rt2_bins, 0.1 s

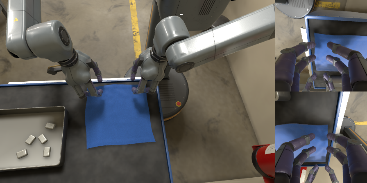R 388 -419 58, -1 26 -97, -100 -2 0, 32, tips 22 -26 176, 22 26 176, -22 26 176, -22 -26 176. L 385 -246 58, 1 -26 -97, 100 3 0, 31, tips 22 25 176, 22 -25 176, -22 -25 176, -22 25 176. Camera 717 -325 666, -44 10 -89, 9 99 7

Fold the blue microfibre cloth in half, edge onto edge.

0 128 128 124 128 128 128 200 128 128 128 128 128 128 128 128 128 128 128 128 128 128 125 128 128 128 201 128 128 128 128 128 128 128 128 128 128 128 128
